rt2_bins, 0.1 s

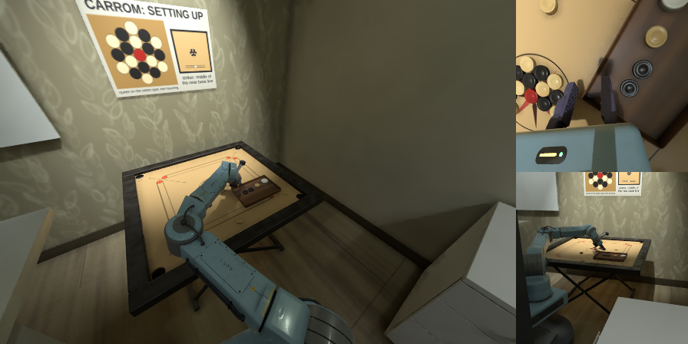R 749 -20 552, 49 -36 -80, -59 -81 0, 37. Base. Camera 22 152 1128, 77 -30 -56, -36 -93 0

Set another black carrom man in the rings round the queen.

0 119 114 126 129 129 117 125 128 128 128
